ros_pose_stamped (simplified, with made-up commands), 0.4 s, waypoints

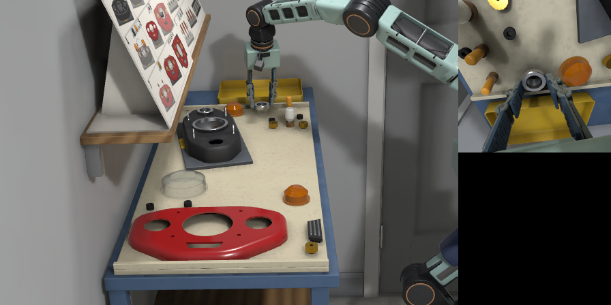R 591 -404 53, 4 -25 -97, 98 17 0, 44. Base. Camera 524 1719 809, 7 -91 -40, -100 -6 -5
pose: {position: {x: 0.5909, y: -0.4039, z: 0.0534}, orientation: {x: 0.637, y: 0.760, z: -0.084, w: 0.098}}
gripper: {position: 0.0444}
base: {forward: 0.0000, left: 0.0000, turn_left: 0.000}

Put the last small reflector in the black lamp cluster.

pose: {position: {x: 0.5906, y: -0.3989, z: 0.0734}, orientation: {x: 0.637, y: 0.760, z: -0.084, w: 0.099}}
gripper: {position: 0.0337}
base: {forward: -0.0003, left: 0.0001, turn_left: 0.000}
